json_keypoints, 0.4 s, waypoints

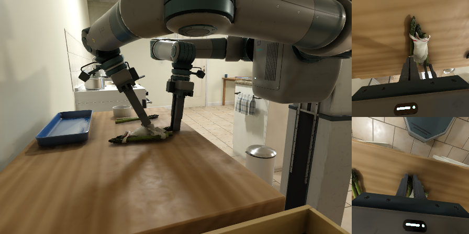R 467 17 18, 13 2 -99, -28 96 -1, 18. L 568 121 70, -42 -8 -90, 20 -98 0, 2. Base. Camera 539 742 235, -10 -96 -24, -99 11 -2
{"right": {"points": [451.5, 13.8, 137.4, 472.3, -1.4, 18.7, 462.0, 34.8, 18.3]}, "left": {"points": [618.6, 130.7, 178.1, 570.7, 110.2, 69.5, 566.3, 131.5, 69.6]}, "base": [0.0, 0.0, 0.000]}

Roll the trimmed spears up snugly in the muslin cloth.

{"right": {"points": [451.4, 13.8, 137.5, 471.9, -0.2, 18.8, 462.2, 33.8, 18.3]}, "left": {"points": [631.8, 131.4, 177.5, 586.1, 110.6, 67.9, 581.7, 132.2, 67.8]}}
